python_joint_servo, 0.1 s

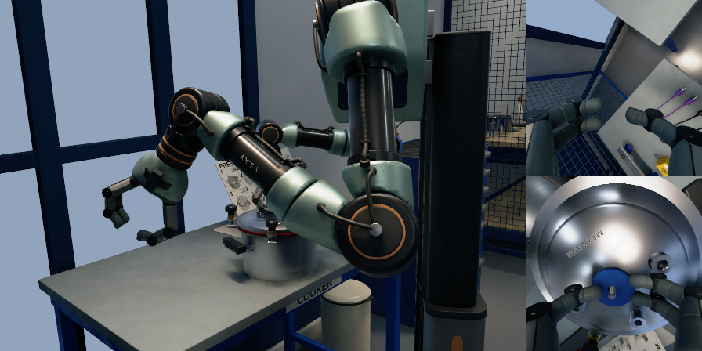R joints -19 31 125 27 -105 4, 302 -341 174, -6 -7 -100, 97 22 -7, 30, tips 0 -22 127, 12 24 130, -12 25 130. L joints -12 28 141 19 -90 21, 438 282 319, 58 0 -81, -81 0 -58, 25, tips 0 22 130, 12 -20 131, -12 -20 130. Torso joints 943. Base. Camera 68 954 556, 20 -96 -20, -98 -20 -4
right.servo_j([-0.333, 0.545, 2.174, 0.466, -1.835, 0.072])
right.gripper.move(0.030)
right.move_thumb(0.000, -0.022, 0.127)
right.move_index(0.012, 0.024, 0.130)
right.move_middle(-0.012, 0.025, 0.130)
left.servo_j([-0.202, 0.486, 2.460, 0.326, -1.575, 0.369])
left.gripper.move(0.025)
left.move_thumb(0.000, 0.022, 0.130)
left.move_index(0.012, -0.020, 0.131)
left.move_middle(-0.012, -0.020, 0.130)
torso.move(0.943)
base.move(0.000, 0.000, 0.000)

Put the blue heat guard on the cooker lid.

right.servo_j([-0.341, 0.550, 2.174, 0.470, -1.828, 0.073])
right.gripper.move(0.038)
right.move_thumb(0.000, -0.030, 0.131)
right.move_index(0.012, 0.029, 0.133)
right.move_middle(-0.012, 0.029, 0.133)
left.servo_j([-0.201, 0.484, 2.461, 0.324, -1.576, 0.368])
left.move_index(0.012, -0.021, 0.130)
